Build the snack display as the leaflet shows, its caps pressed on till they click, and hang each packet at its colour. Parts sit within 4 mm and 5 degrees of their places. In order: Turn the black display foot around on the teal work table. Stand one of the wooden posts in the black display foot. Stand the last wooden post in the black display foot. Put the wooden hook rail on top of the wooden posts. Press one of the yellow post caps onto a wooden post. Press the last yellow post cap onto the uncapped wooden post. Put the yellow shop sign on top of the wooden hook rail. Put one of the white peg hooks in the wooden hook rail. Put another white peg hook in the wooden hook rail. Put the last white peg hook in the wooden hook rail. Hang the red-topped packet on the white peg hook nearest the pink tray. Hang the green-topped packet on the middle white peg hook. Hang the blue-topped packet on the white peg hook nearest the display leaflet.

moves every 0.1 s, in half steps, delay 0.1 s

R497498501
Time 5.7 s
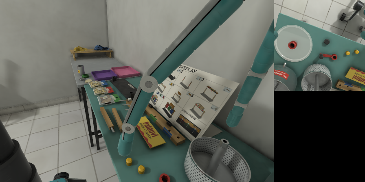C527 R518533265500600500469500595175t500404700i583548700m417548700e456472198

B500503502
B501510506
R497496505 B502520512
B504530518
B505540524
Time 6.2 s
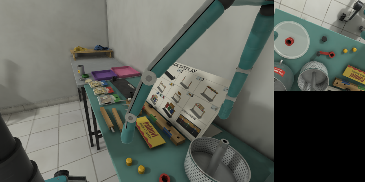C527 R518534273500600501466499594175t500404700i583548700m417548700e457472204

B505548529
B505554533
B505559536
B506563539
B506566541
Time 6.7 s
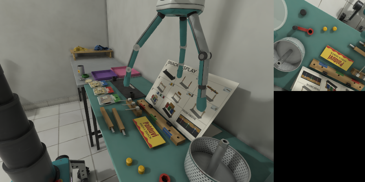C527 R515533320500600500455500589175t500404700i583548700m417548700e464472241

B506567542
B506567542
B506565540
B506562538
B505557535
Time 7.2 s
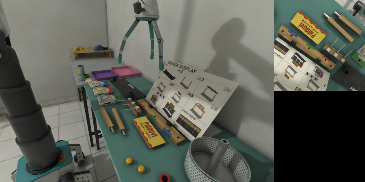C527 R504533377500600500442500581175t500404700i583548700m417548700e465472290

B505551532
B504544527
B504535522
B503526516
B502516510
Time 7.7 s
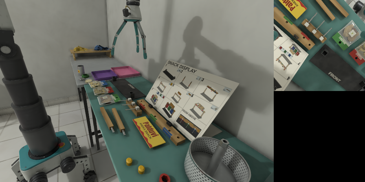C527 R491533413500600500433500575175t500404700i583548700m417548700e461472325

B501507504
hold
hold
hold
hold
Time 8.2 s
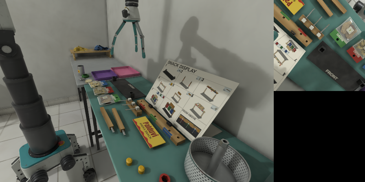C527 R490533416500600500433500574175t500404700i583548700m417548700e460471330

hold
hold
hold
hold
hold
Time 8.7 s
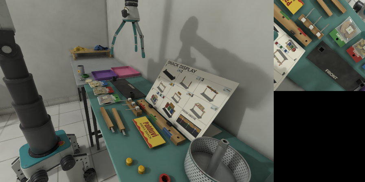C527 R489533417500600500433500574175t500404700i583548700m417548700e460472331

R495510514500506500500
R494522527500516500500
R493536539500526500500
R496542545500536500500
R494546549500542500500
R493548553500546500500
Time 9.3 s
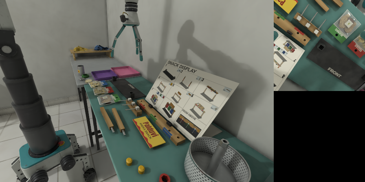C527 R489538423499600500443500582175t500404700i583548700m417548700e461476336

R492550555501546498500
R492550555499546497500
R493550553499548497500
R493550553500548500500
R493550553501548498500
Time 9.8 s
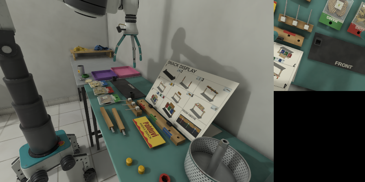C527 R488550434500600500474500597175t500404700i583548700m417548700e463484346

R493550553501546498500
R492550555501546498500
R492550555501546498500
R492552555500546500500
R491550552500546500500
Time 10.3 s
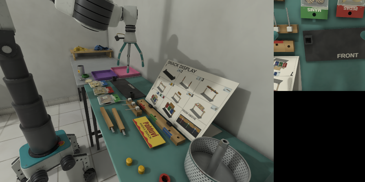C527 R488560445500600500506500600175t500404700i583548700m417548700e463493358

R493550553501546498500
R493550553501548498500
R493550553501548498500
R493550553501548498500e489528553
R493550553501546498500
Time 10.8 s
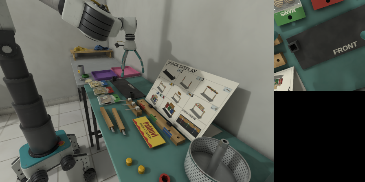C527 R487572456499600500540500591175t500404700i583548700m417548700e461501369

R493548553501546498500
R492550555501546498500
R493548553501546498500
R492546550501544498500
R492544548500542500500
